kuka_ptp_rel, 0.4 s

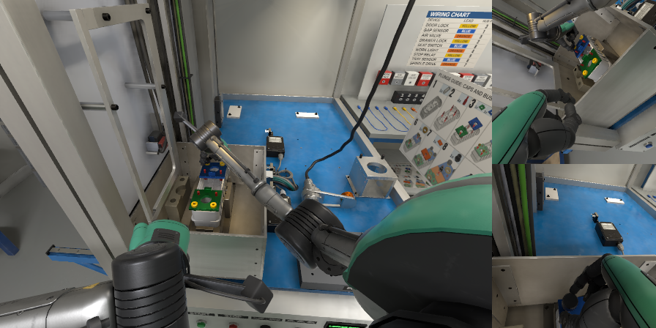R joints 42 17 -16 68 -6 -74 84, 674 -319 979, 38 18 -91, 40 -92 -1, 15, tips 15 26 125, 15 68 126, 7 43 73, -10 41 66, -22 40 59. L joints 81 15 -91 130 34 -103 69, 319 -62 1072, 26 25 -93, -83 55 -9, 0, tips 33 -78 95, 29 -110 121, 5 -40 64, -10 -37 59, -22 -38 54. Torso joints 365. Base. Head -36 36. Camera 83 -51 1438, 65 -47 -60, -58 -81 2

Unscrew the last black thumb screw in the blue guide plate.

R: PTP_REL {A1 -0.09, A2 -0.06, A3 0.01, A4 0.07, A5 -0.17, A6 0.06, A7 0.33}
R: GRIP(11.2)
R: SET_thumb({thumb_x 0.3, thumb_y 4.7, thumb_z 0.0})
R: SET_index({index_x 0.0, index_y -3.0, index_z 0.0})
R: SET_ring({ring_x 0.0, ring_y -1.0, ring_z 0.9})
R: SET_little({little_x -0.8, little_y -1.1, little_z 0.4})
L: PTP_REL {A1 0.00, A2 0.13, A3 0.01, A4 0.10, A5 -0.01, A6 0.05, A7 -0.01}
